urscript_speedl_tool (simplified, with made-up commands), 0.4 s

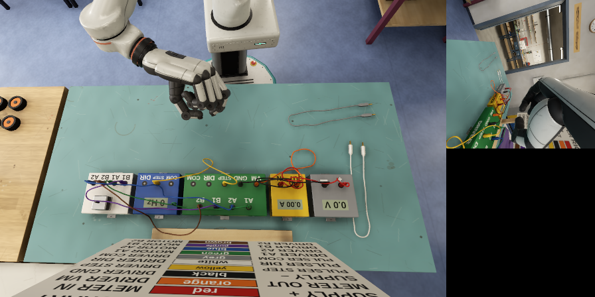R -65 529 260, 25 72 -65, 96 -25 8, 5, tips 24 47 155, 26 85 157, 9 61 106, -14 57 93, -30 55 85. Base. Camera 774, -4 95 32, 100 5 0

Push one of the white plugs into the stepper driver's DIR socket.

speedl(in_tool([0.006, 0.033, 0.006, -0.01, 0.05, -0.02]), a=5)
rq_move(246)
set_thumb([0.000, 0.000, 0.000])
set_index([0.000, 0.000, 0.000])
set_middle([0.000, 0.000, 0.000])
set_ring([0.000, 0.000, 0.000])
set_little([0.000, 0.000, 0.000])
set_base([0.000, 0.001, 0.000])
